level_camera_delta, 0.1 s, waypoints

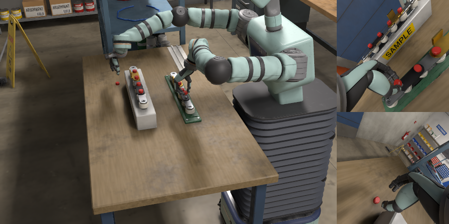R -285 862 1757, 0 100 0, -45 0 89, 35, tips 13 16 104, 20 63 105, 6 63 105. L 33 850 1514, 21 98 4, 96 -21 20, 11, tips 13 -26 104, 20 -50 105, 6 -49 105. Base. Camera 936, -2 53 85, 100 4 0

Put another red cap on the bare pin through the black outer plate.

R500500500500500500501t499501500i500499500m500499500 L500513497503499501489t502482494i498510496m499507497 B500500500
